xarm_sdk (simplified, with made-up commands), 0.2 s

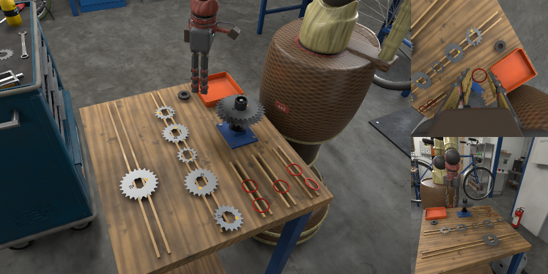R 467 -137 137, 0 -1 -100, -83 -56 1, 41. Base. Camera 1000 391 668, -51 -48 -71, -71 71 3
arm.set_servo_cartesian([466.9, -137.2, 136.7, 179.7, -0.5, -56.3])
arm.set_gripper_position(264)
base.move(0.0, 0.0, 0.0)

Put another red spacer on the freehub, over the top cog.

arm.set_servo_cartesian([457.1, -89.9, 158.4, 179.9, 0.0, -65.3])
arm.set_gripper_position(256)
